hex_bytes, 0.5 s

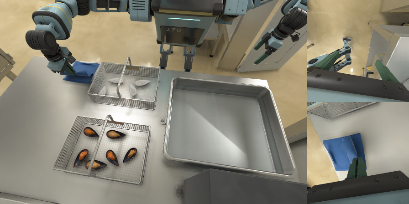R -415 551 518, 3 99 15, -15 15 -98, 4. L 560 559 645, -20 98 7, -33 0 -94, 110. Camera 1514, -1 85 52, 100 1 0

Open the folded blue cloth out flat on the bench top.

803BDD7CB3A57E87FFFD38018008008008007FF000
